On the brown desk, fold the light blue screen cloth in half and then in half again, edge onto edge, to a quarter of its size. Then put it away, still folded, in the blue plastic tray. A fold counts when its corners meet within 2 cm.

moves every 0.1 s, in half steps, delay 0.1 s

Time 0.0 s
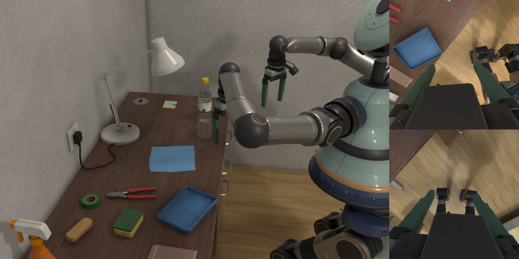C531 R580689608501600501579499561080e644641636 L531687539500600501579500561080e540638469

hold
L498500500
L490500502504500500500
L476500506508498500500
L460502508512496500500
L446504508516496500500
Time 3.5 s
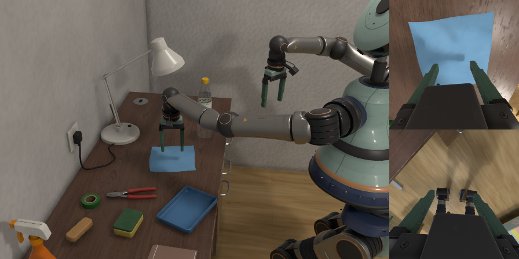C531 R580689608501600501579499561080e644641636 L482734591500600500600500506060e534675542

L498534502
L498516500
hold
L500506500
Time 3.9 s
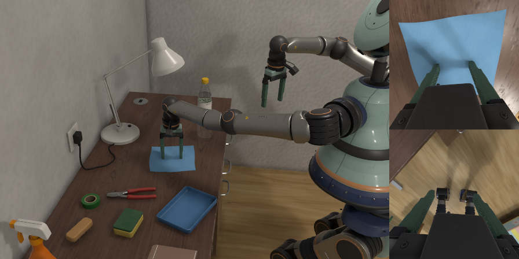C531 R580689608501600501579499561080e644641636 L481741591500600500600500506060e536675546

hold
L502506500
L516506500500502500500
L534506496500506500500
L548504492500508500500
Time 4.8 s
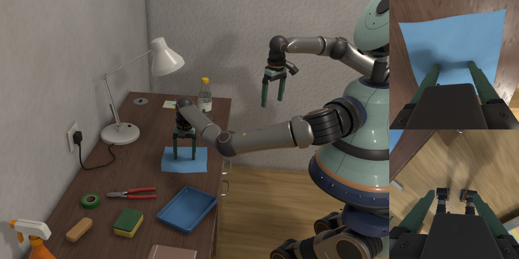C531 R580689608501600500579499561080e644641636 L496741590499600501600501497060e533686529

L568504490500510500500
L566504490500510498500
L562504490500508498500
L546504492498506498500
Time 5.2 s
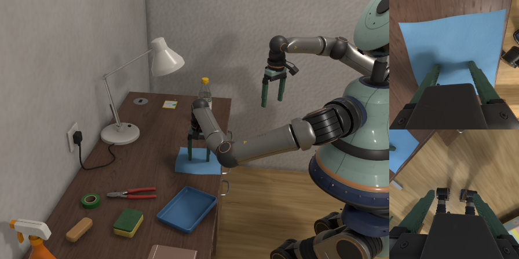C531 R580689608501600501579499561080e644641636 L510741588500600501600501490060e533691521

L524502496
hold
hold
hold
L508502498500500500500
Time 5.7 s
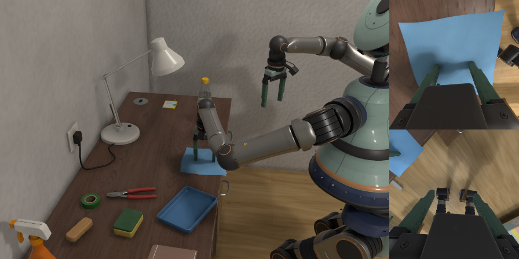C531 R580689608501600501579499561080e644641636 L514741587500600500599500488060e533692519

L512502498
hold
L504502498
hold
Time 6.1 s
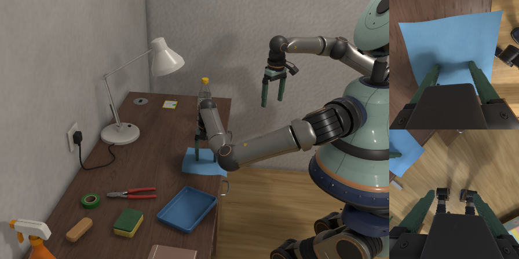C531 R580689608501600501579499561080e644641636 L515742587500600500599500488060e533692518

hold
hold
L508480498500500506500
L518458496502502514504
L538446496504502530500
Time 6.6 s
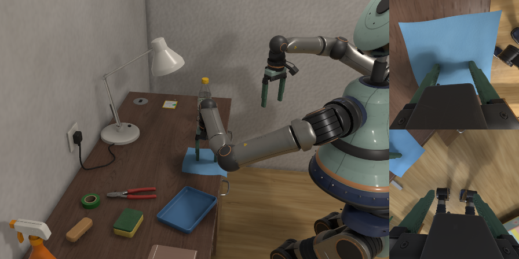C531 R580689608501600501579499561080e644641636 L516741587499600500599501489060e533692518

L560452492504502544500
L570472490506502554500e498500494
L570496490506502558500e502504510
L560514492508502560500e514520526
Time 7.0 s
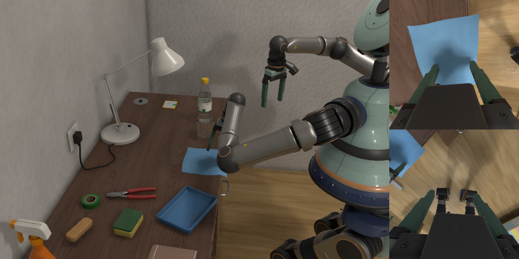C531 R580689608501600501579499561080e644641636 L528731585467594504594533488064e533692515

L542526496508500556500e518526534
L506534500506500538500e512518518
L472538506504500520500e504506496
L460536504500500510500
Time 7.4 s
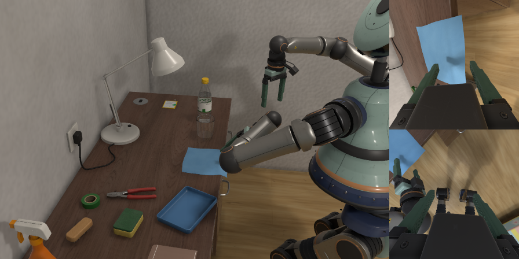C531 R580689608501600501579499561080e644641636 L536736584434574509574567490064e535696520

L466528504500500506485
L482516502
L500502500500502500471
L506496500
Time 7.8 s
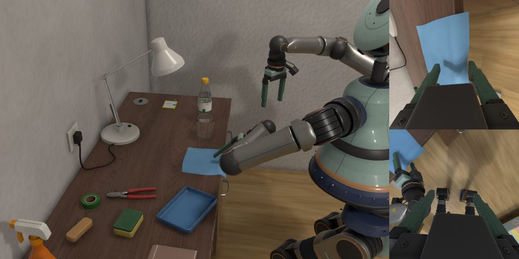C531 R580689608501600501579499561080e644641636 L529742585430571509570571491054e535696518

L508496500500500500475
L508496498
L508496498500500500473
L506496500
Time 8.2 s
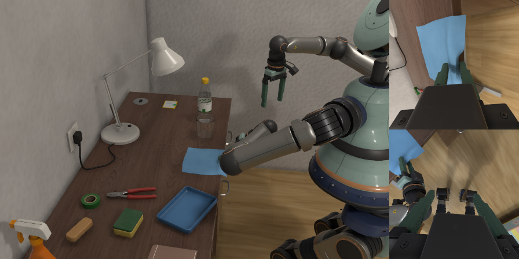C531 R580689608501600501579499561080e644641636 L531741585430571510570571490020e536696518

L506496500
hold
L500500500500500496500
L494498500498500482500
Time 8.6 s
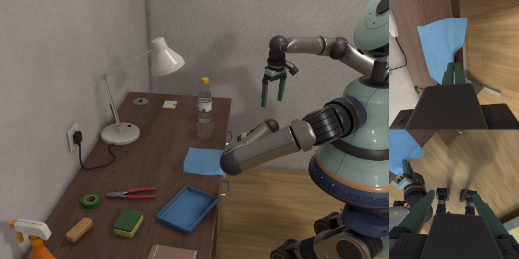C531 R580689608501600501579499561080e644641636 L532740584430570510570571490002e536696518

L490492500494500466500
L488488500492500452500
L486488500492498446500
L484490502494498446500
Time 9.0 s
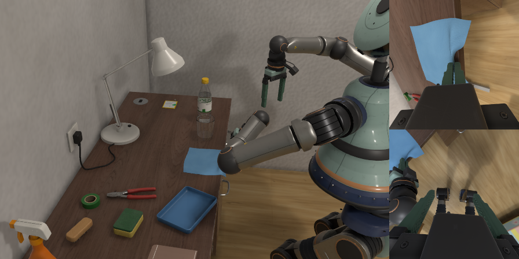C531 R580689608501600501579499561080e644641636 L530739584448585507584553488002e533692515

L486490502494500444500
L484490500494500444500
L482492502494500446500
L482494502492500446500
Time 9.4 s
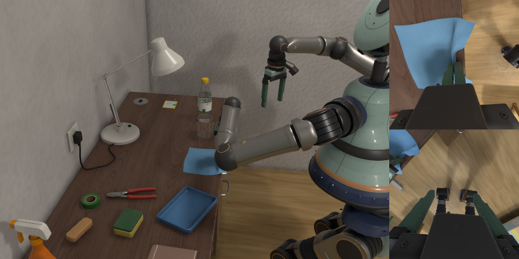C531 R580689608501600501579499561080e644641636 L527736585487599502598513487002e531688513

L480494502492500446500
L468490502494500454500
L456484502494500460500
L448484502496500472500
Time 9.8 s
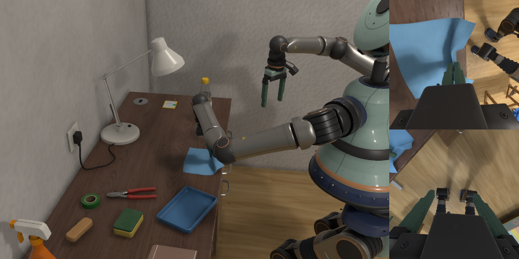C531 R580689608501600501579499561080e644641636 L523735585523597497596477487002e531686521

L442486504498500486500
L440488504498500500500
L446490502498500508500
L466494500
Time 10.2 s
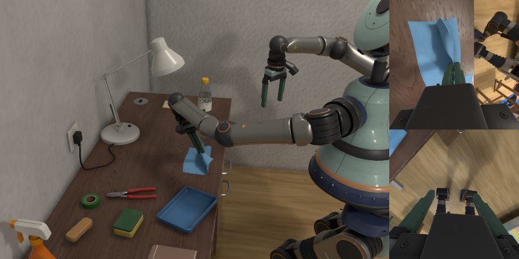C531 R580689608501600501579499561080e644641636 L510731587540592495591460487002e532678535

hold
hold
hold
hold
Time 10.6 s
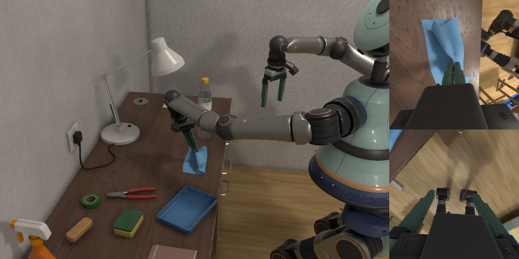C531 R580689608501600501579499561080e644641636 L505730587537593495592463487002e532676538

hold
hold
hold
hold
hold
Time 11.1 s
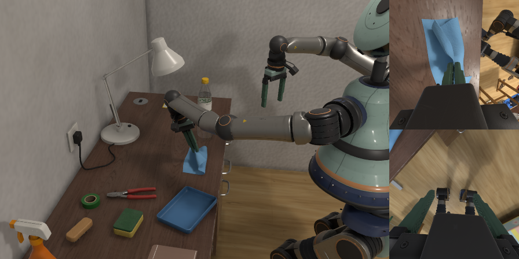C531 R580689608501600501579499561080e644641636 L505730587537593495592463487002e532676538

hold
hold
hold
L494508502502494508500
L486516502502490516500
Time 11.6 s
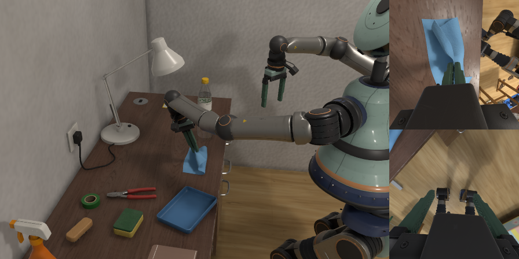C531 R580689608501600501579499561080e644641636 L505730587536593495592463488002e532676538

L484528502502490518500
L484536504502492514500
L486536502500496508500
L490528500500498504518
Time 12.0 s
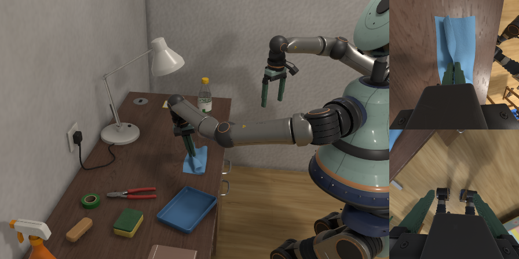C531 R580689608501600501579499561080e644641636 L502737587525597498596474494002e531679533

L496516500
L498506500500500502500
hold
L500496500
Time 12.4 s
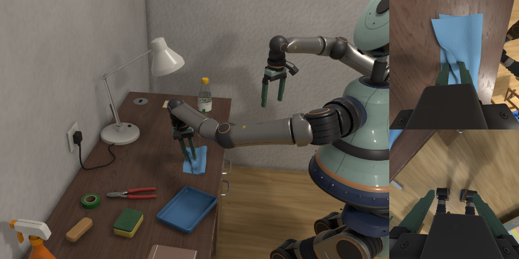C531 R580689608501600501579499561080e644641636 L501740587524597498597476494020e532681533

L496484500
L492470500
L492462502
L492464502500496500508
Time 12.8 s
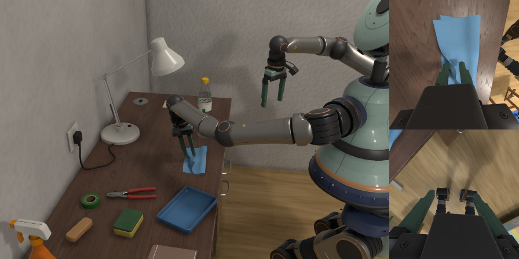C531 R580689608501600501579499561080e644641636 L500735587524597498597476494020e532679534

L498476502498474504500
L506492500494450508512
L510498498492436508500e492512462
L512498500492430510507
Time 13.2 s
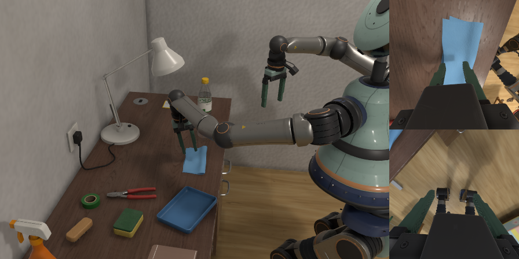C531 R580689608501600501579499561080e644641636 L500731588520598502596480520035e530679531

L512498500492430510500
L512496502492428510507
L510498502492428510500
L512498500492428510507
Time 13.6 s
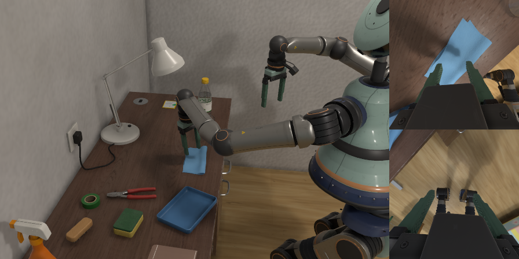C531 R580689608501600501579499561080e644641636 L502730588511599504573489567049e529681524

L512498500492428510500
L512498500492430508504
L510498502494438508500
L508498500494452506500e500500502
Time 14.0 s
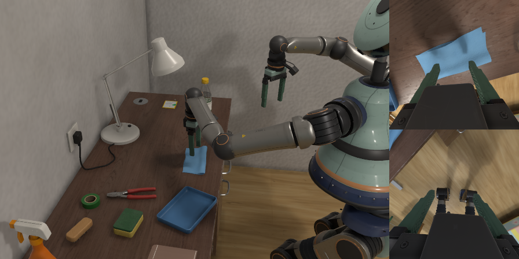C531 R580689608501600501579499561080e644641636 L505730588502600502530498595060e530684522

L504498500496474504500
L500498500500490502500
hold
hold
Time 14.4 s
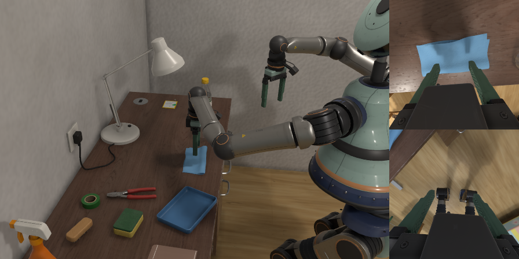C531 R580689608501600501579499561080e644641636 L506730588499600500512500599060e530684522

L498532500
L496560500
L496560500
L498540500
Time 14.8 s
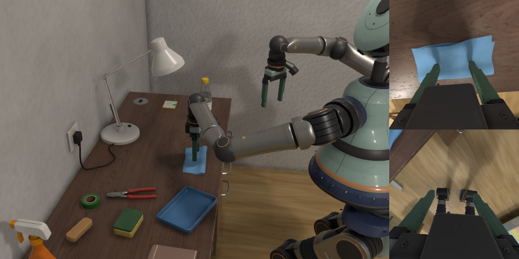C531 R580689608501600501579499561080e644641636 L505738588500600500512500599060e531686522

L500518500
L500506500
hold
hold
L504502496498520500500
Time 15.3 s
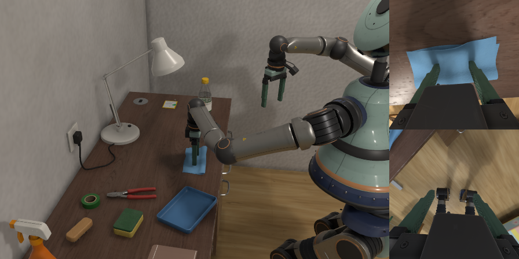C531 R580689608501600501579499561080e644641636 L505741588500600500513500599060e532688522

L508502494498540500500
L512502494500550498500
L514502492500556498500
L512502492498558500500
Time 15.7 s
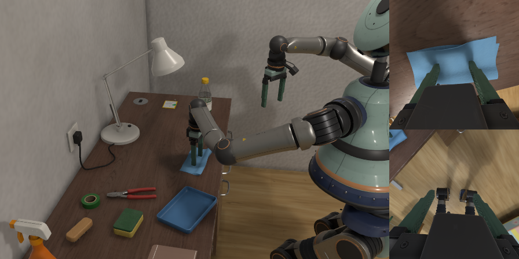C531 R580689608501600501579499561080e644641636 L506741587500600500536500593060e531688520

L512502492498558500500
L512502492500558498500
L512502492500560498500
L512502492500558500500
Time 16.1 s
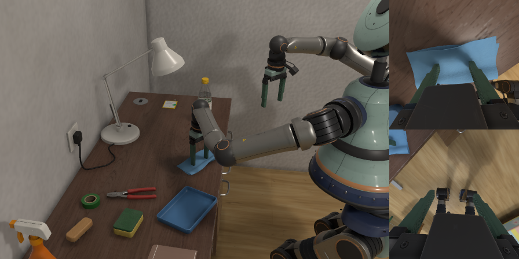C531 R580689608501600501579499561080e644641636 L509741585500600500576500565060e531687517

L512502494500558500500
L510502494500558500500
L510502494498558500500e494486492
L510502494498558500500e494486492
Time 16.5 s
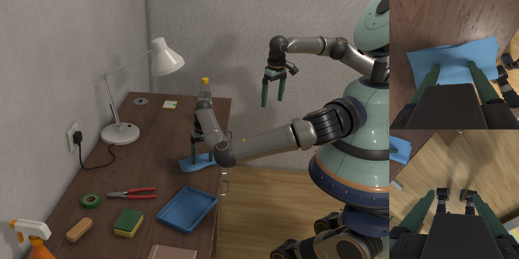C531 R580689608501600501579499561080e644641636 L512741584499600501597500526060e530686515

L510502494500556498500e498496492
L508502494500550498500
L508502496500542500500
L506502498500526500500
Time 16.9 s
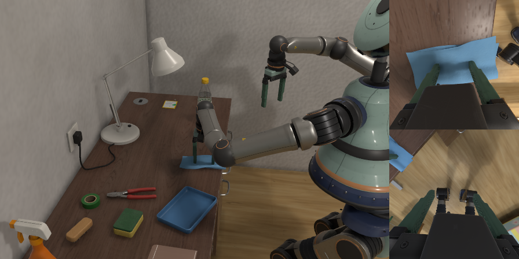C531 R580689608501600501579499561080e644641636 L513741583500600500600500490060e529685513

hold
hold
L504502500500500500500
L508502500
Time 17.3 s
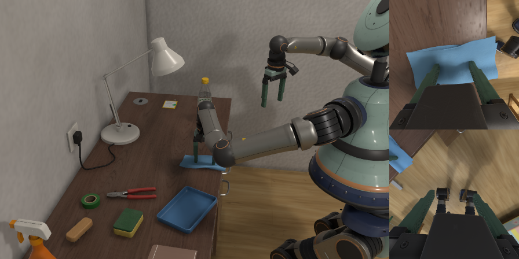C531 R580689608501600501579499561080e644641636 L514741583500600500598500478060e529684513

L508502498
hold
hold
hold
L508480500500496506500
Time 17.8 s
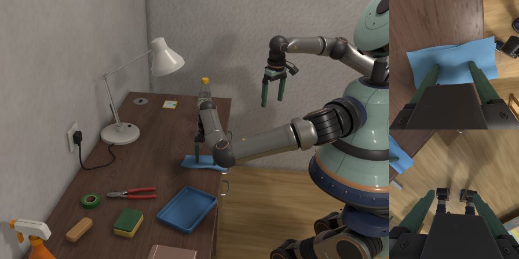C531 R580689608501600501579499561080e644641636 L515741582500600500598500478060e529685512

L520458498502494516504
L538446498506490532500
L558452496508488544500
L570474492508492554500
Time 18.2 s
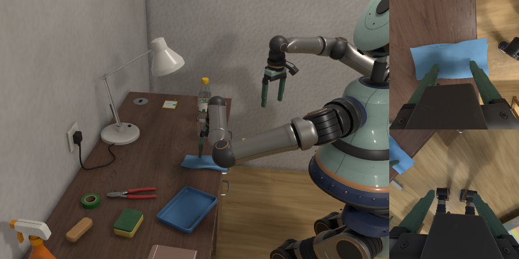C531 R580689608501600501579499561080e644641636 L520734582487599502597514482064e529683510

L572496492508496558500
L560514496508498558500
L538526500508500554500
L502534502506500538500
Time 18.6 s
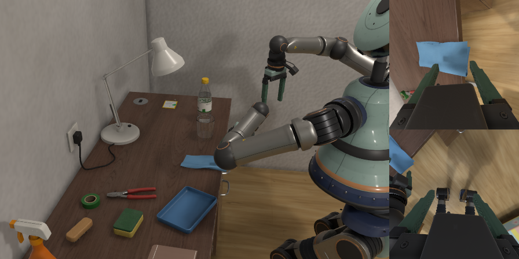C531 R580689608501600501579499561080e644641636 L534732580446584507583554488064e531689514

L472536506504500520500
L460536506502500510500
L464528504500502506485
hold
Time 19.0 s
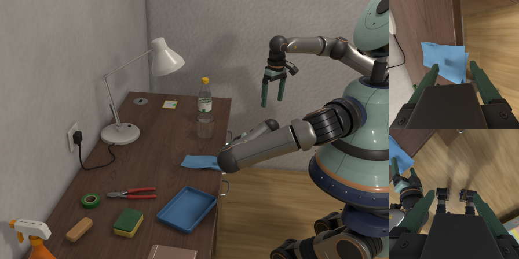C531 R580689608501600501579499561080e644641636 L532739581431572509571570491064e533693516

L500502498500500500473
L508498500
L510498500500500500476
L508496500
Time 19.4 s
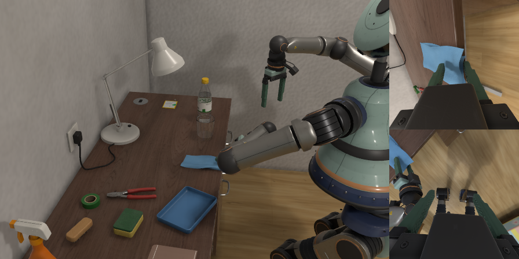C531 R580689608501600501579499561080e644641636 L529742581430570510570571490039e533693515

L508496498500500500480
L508496500
L506496500
L504498500
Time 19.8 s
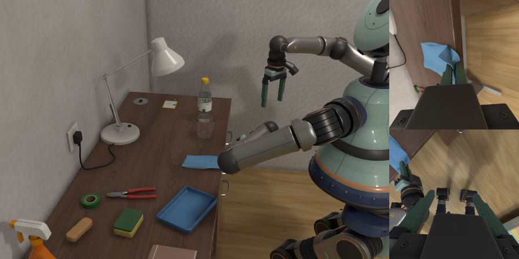C531 R580689608501600501579499561080e644641636 L531741581430570510570571490003e534694516

L500498500500500496500
L494496500496500480500e488480488
L490492500494500462500
L486490500494500452500
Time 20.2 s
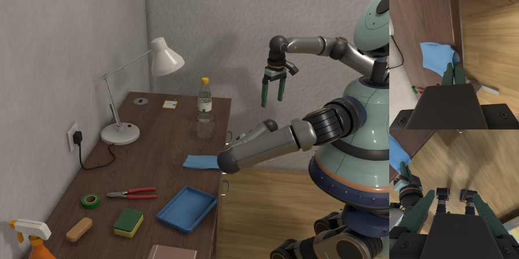C531 R580689608501600501579499561080e644641636 L531740581434575509574566490003e533692515

L484488500492500446500
L484488502492498442500
L484488504492498442500
L484490502492500442500
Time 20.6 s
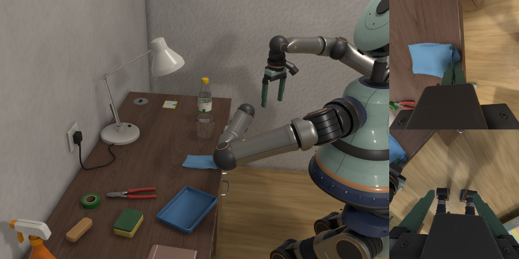C531 R580689608501600501579499561080e644641636 L528738581468595504594532487003e529685510

L482492502494500442500
L478494502494500442500
L472492504492500444500
L462488506492500454500
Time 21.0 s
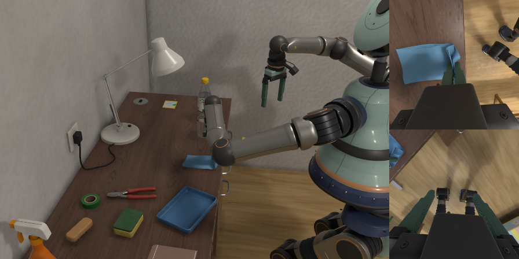C531 R580689608501600501579499561080e644641636 L524735582512599498598488487003e529683513

L450484506494500466500
L442482506498500480500
L440484506
L438486506
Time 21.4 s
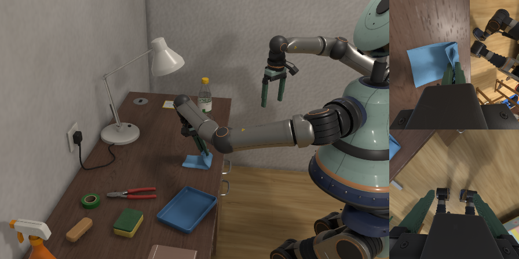C531 R580689608501600501579499561080e644641636 L514732584539592495591460487003e530679527

L442488504498500508500
L464494502
L486498500
hold
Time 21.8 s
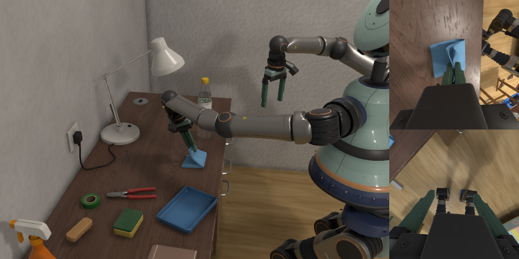C531 R580689608501600501579499561080e644641636 L503729585538592495592462487003e532673538

hold
hold
hold
L498512500502502510500
L494522500504506518500
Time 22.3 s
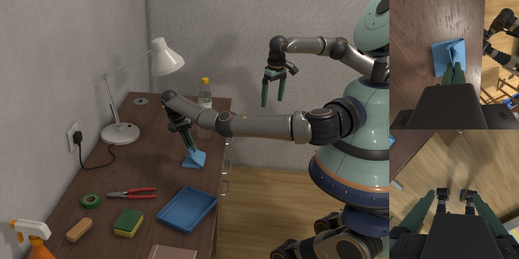C531 R580689608501600501579499561080e644641636 L503729585537593495592463487003e532673538

L492532500504506518500
L490538502502504512500
L490538502500502508500
L492528502500500504517
